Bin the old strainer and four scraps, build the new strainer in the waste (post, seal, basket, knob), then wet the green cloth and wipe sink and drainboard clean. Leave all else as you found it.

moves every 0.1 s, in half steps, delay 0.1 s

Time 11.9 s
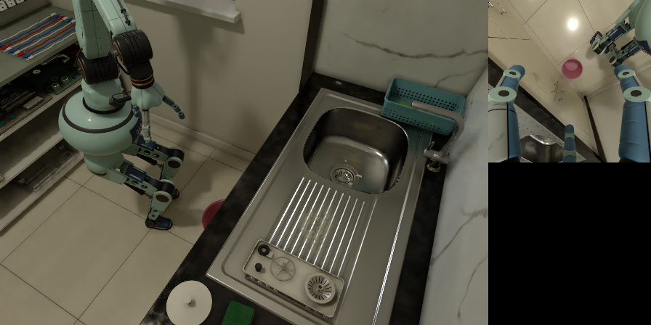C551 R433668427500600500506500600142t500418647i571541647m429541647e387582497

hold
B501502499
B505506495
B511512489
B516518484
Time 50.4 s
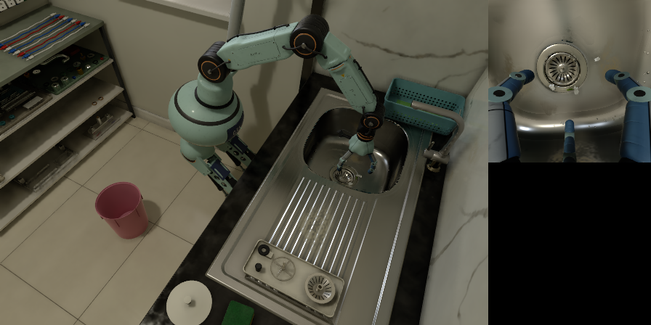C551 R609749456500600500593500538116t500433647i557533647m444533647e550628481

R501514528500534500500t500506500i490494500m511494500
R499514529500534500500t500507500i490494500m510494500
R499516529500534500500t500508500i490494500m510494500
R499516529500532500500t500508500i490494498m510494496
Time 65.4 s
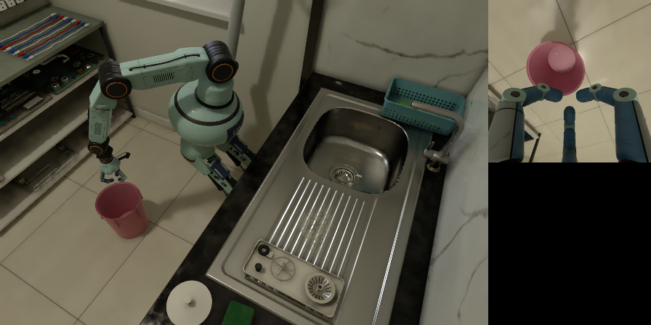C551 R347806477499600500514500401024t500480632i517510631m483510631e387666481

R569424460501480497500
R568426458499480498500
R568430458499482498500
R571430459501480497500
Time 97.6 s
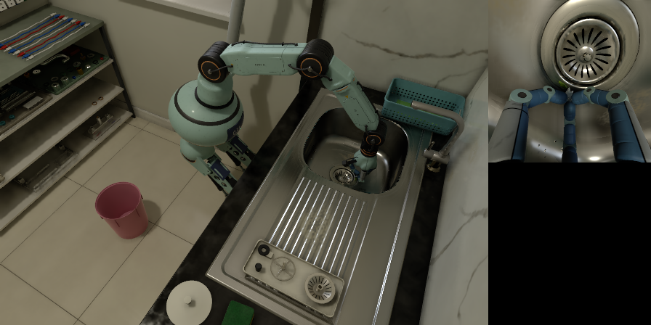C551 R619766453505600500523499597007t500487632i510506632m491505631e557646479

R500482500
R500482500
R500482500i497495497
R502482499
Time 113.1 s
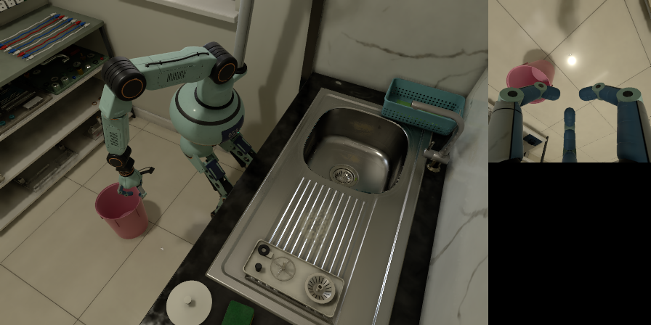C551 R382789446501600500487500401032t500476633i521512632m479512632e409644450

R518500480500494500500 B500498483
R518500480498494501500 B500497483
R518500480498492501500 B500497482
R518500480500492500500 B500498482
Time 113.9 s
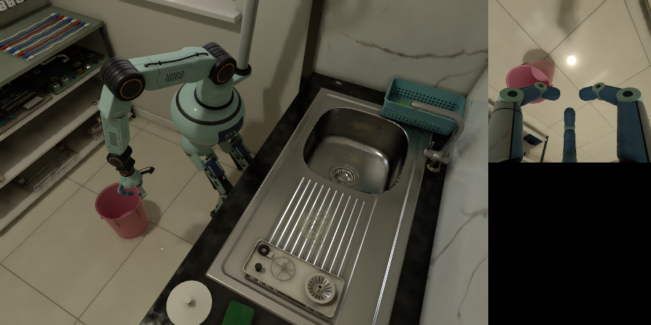C551 R382789446501600500487500401032t500476633i521512632m479512632e409644449

R521500477500492500500 B500497480
R523500476500492500500 B500497480
R522500475500492500500 B500497479
R520500476500492500500 B500498479
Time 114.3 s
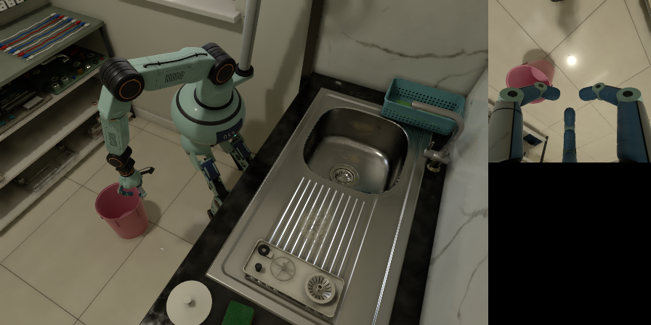C551 R382789446501600500487500401032t500476633i521512632m479512632e408644449

R520500476500492500500 B500498479
R522498475500492500500 B500497478
R522500475500490500500 B500496478
R524500474500490500500 B500497478
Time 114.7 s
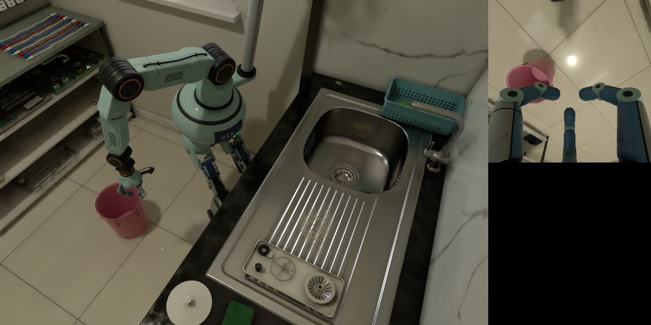C551 R382789446500600500487500401032t500476633i521512632m479512632e408644448

R525500475500492500500 B500497478
R525500475499492498500 B500497478
R524500474499490498500 B500497477
R524500474500490500500 B500497477
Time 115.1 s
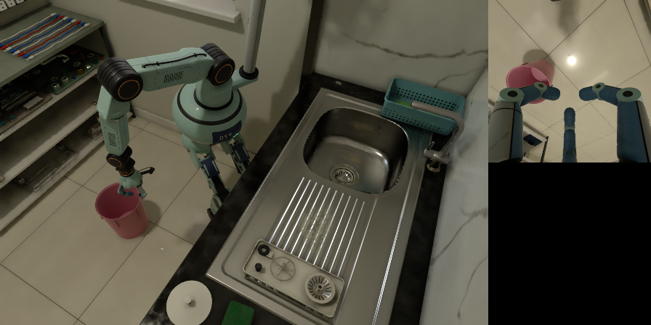C551 R382789446501600500487500401032t500476633i521512632m479512632e408643448

R525500473500490500500 B500497476
R525500473500490500500 B500496476
R524500474500492500500 B500496477
R524500471500492500500 B500497476
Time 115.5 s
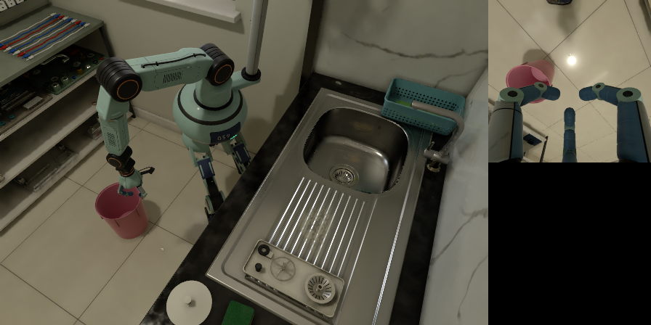C551 R382789446501600500487500401032t500476633i521512632m479512632e407643447

R525500473500490500500 B499497476
R525500473500490500500 B499497476
R524500471499490498500 B500497475
R526500470499490498500 B500496475
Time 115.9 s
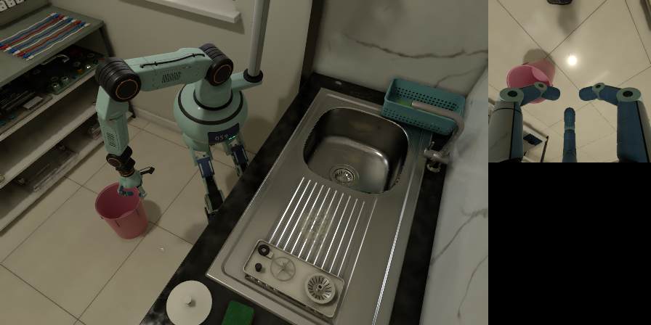C551 R382789446501600500487500401032t500476633i521512632m479512632e406643447

R527500472498490501500 B500496475
R527500472500490500500 B500497475
R527500472500490500500 B500497475
R527500472500490500500 B500496475
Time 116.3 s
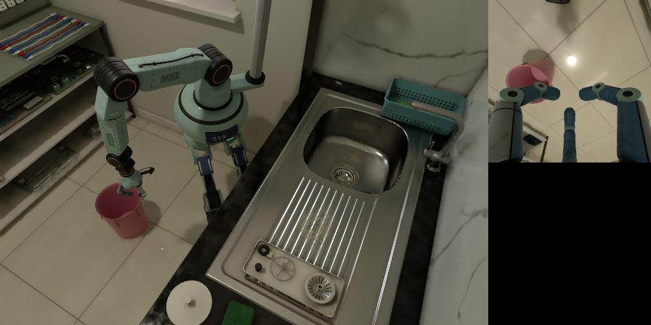C551 R382789446501600500487500401032t500476633i521512632m479512632e406643447

R527500472500490500500 B500496475
R524500471500490500500 B500497475
R525500473500490500500 B500497475
R527500472500490500500 B500497475
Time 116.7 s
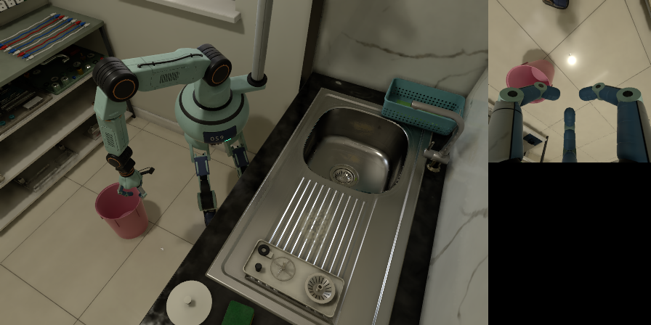C551 R382789446500600500487500401032t500476633i521512632m479512632e405643447

R526500470499490498500 B500496475
R526500470499488498500 B500496475
R527500472500488500500 B500496475
R527500472500490500500 B500497475
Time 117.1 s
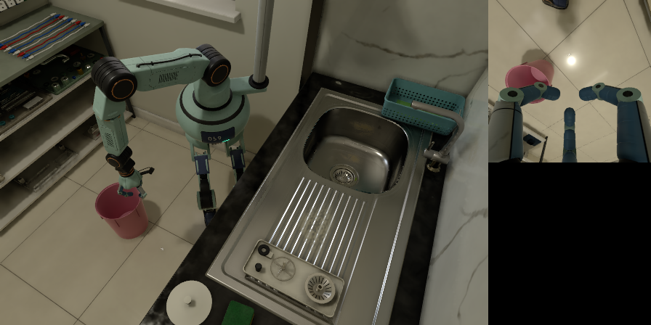C551 R382789445501600500488500401032t500476633i521512632m479512632e404642447

R527500472500490500500 B500497474
R527500472500490500500 B500497475
R526500470500490500500 B500496475
R526500470500490500500 B500496475
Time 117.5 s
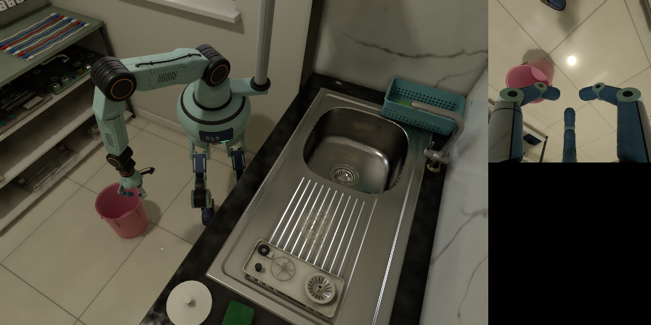C551 R383789445500600500488500401032t500476633i521512632m479512632e403642447

R525498473499490498500 B500497475
R525498473499490498500 B500497475
R527500472500490500500 B500497475
R527502472500490500500 B500496476
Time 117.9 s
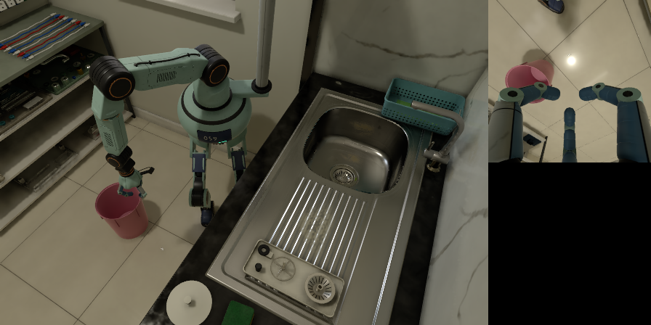C551 R382789445501600500488500401032t500476633i521512632m479512632e402642447

R525500473500490500500 B500496476
R524500474500492500500 B500497476
R525500473500492500500 B500497476
R527500472500490500500 B500497476
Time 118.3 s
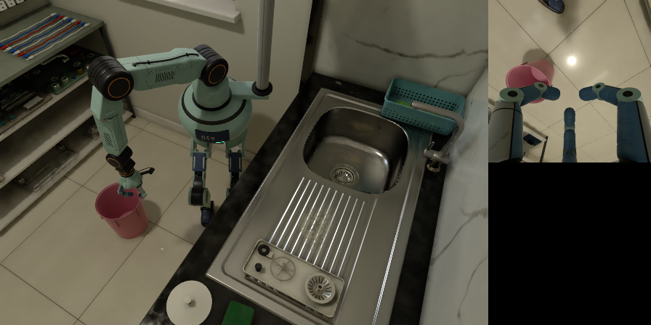C551 R382789445501600500487500401032t500476633i521512632m479512632e401642447

R525500473500490500500 B500496476
R524500474500490500500 B500496477
R523500472497490499500 B500497476
R524500474497490499500 B500497477
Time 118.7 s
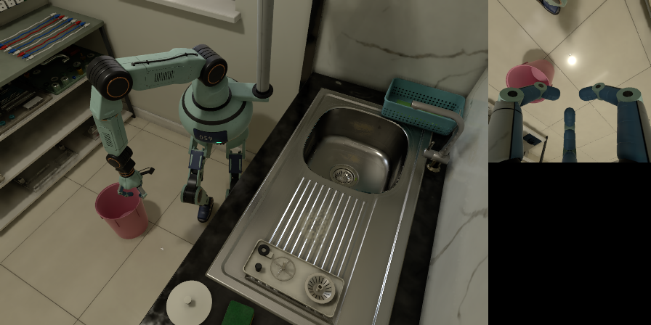C551 R382789445501600500488500401032t500476633i521512632m479512632e401642447

R527498474500490500500 B500497477
R524500474500492500500 B500497477
R524500474500492500500 B500497477
R523500476500492500500 B500497478
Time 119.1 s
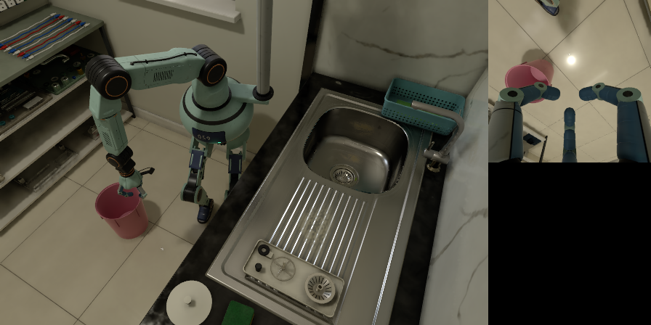C551 R382789445500600500487500401032t500476633i521512632m479512632e400641448

R522500475500490500500 B500497479
R522500475500490500500 B500497479
R523500476500492500500 B500497479
R523500476500492500500 B500497479
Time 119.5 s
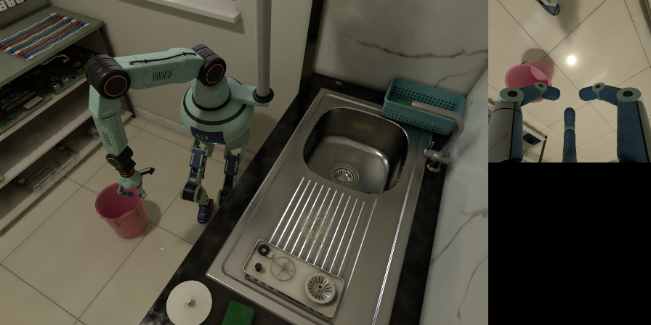C551 R382789445500600500488500401032t500476633i521512632m479512632e399641448

R522500475499492498500 B499497479
R520500476499492498500 B499497480
R520500479500492500500 B500497480
R521500477500492500500 B501497480
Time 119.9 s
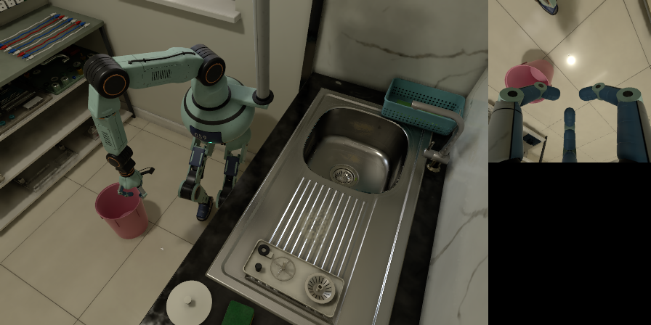C551 R383789445501600500488500401032t500476633i521512632m479512632e398641449

R520500476500492500500 B500498481
R520500479500492500500 B500498482
R519498481500492500500 B500497482
R518500480500494500500 B500497482
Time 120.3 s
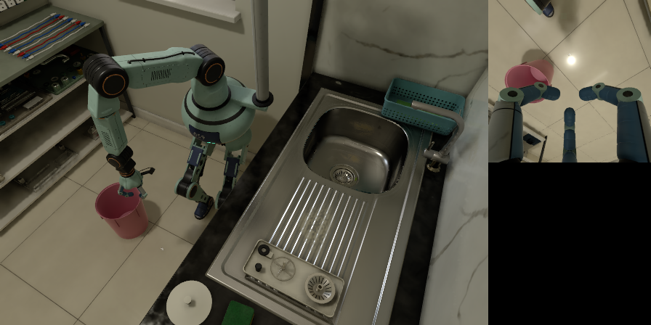C551 R383789445500600500488500401032t500476633i521512632m479512632e397641449

R518502480500494500500 B500498482
R518500480500492500500 B500498482
R518498480500492500500 B500498483
R516500481500494500500 B500498483
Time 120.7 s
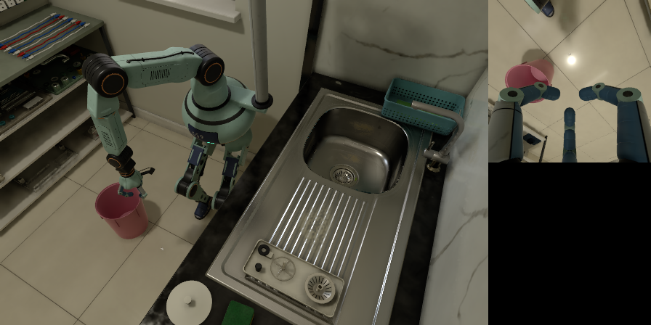C551 R383789445500600500488500401032t500476633i521512632m479512632e397641449

R517500482499494498500 B500498484
R517500482499494498500 B500497485
R516500483500494500500 B500497485
R516500483500494500500 B500498485
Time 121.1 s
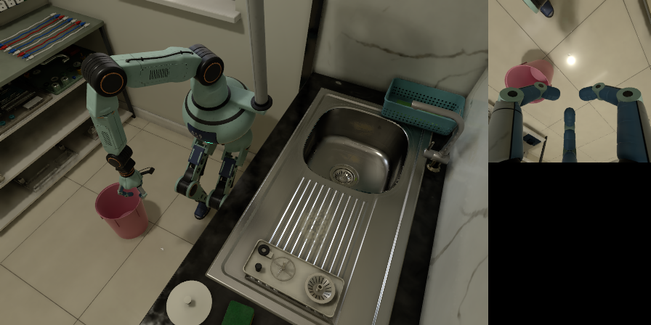C551 R383789445501600500488500401032t500476633i521512632m479512632e396641450

R516500483500494500500 B500498486
R516500483500494500500 B500498486
R514500484500494500500 B500498487
R512500485500496500500 B500499487
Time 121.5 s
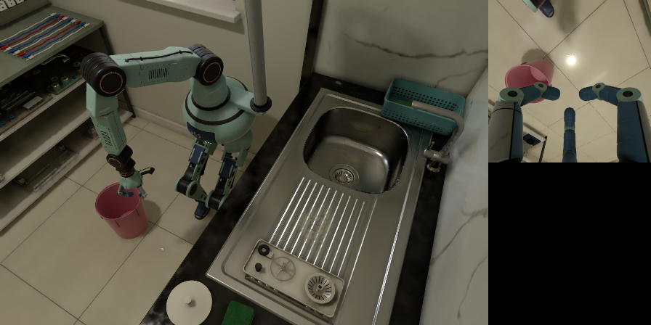C551 R383789445501600500488500401032t500476633i521512632m479512632e395641450

R512500485500496500500 B500499488
R511500487500496500500 B500498488
R511500487500496500500 B500498489
R511500487500494500500 B500498489
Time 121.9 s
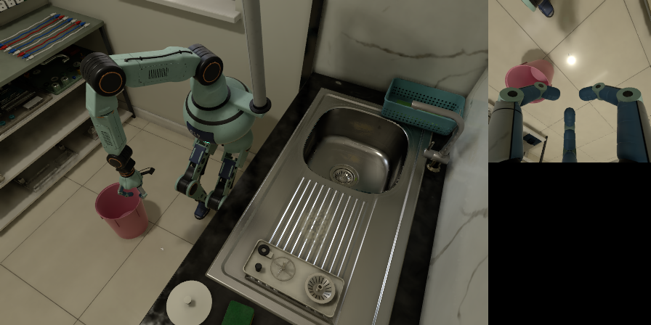C551 R382789445501600500487500401032t500476633i521512632m479512632e395641450

R512500488 B500499490
R510500489500496500500 B500499490
R510500489500496500500 B500499491
R510500489500496500500 B500499492
